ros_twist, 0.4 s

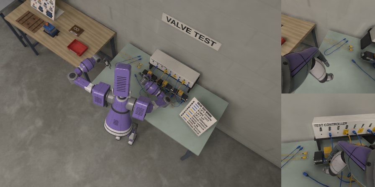R 476 -59 177, 24 48 -84, 78 -62 -13, 14, tips 15 27 124, 15 68 125, 7 43 74, -10 40 66. L 420 308 243, -17 -59 -79, -85 -32 42, 14, tips 15 -26 124, 15 -68 125, 6 -44 74, -10 -40 66. Base. Camera -591 -366 2198, 39 12 -91, 35 -94 2

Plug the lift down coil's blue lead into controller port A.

right_twist: {linear: {x: 0.049, y: 0.167, z: -0.189}, angular: {x: -0.12, y: -0.19, z: -0.22}}
right_gripper: {position: 0.014}
right_thumb: {thumb_x: 0.000, thumb_y: 0.000, thumb_z: 0.000}
right_index: {index_x: 0.000, index_y: 0.000, index_z: 0.000}
right_middle: {middle_x: 0.000, middle_y: 0.000, middle_z: 0.000}
right_ring: {ring_x: 0.000, ring_y: 0.000, ring_z: 0.000}
left_twist: {linear: {x: 0.000, y: 0.000, z: 0.000}, angular: {x: 0.00, y: 0.00, z: 0.00}}
left_gripper: {position: 0.014}
left_thumb: {thumb_x: 0.000, thumb_y: 0.000, thumb_z: 0.000}
left_index: {index_x: 0.000, index_y: 0.000, index_z: 0.000}
left_middle: {middle_x: 0.000, middle_y: 0.000, middle_z: 0.000}
left_ring: {ring_x: 0.000, ring_y: 0.000, ring_z: 0.000}
cmd_vel: {linear: {x: 0.000, y: 0.000}, angular: {z: 0.000}}
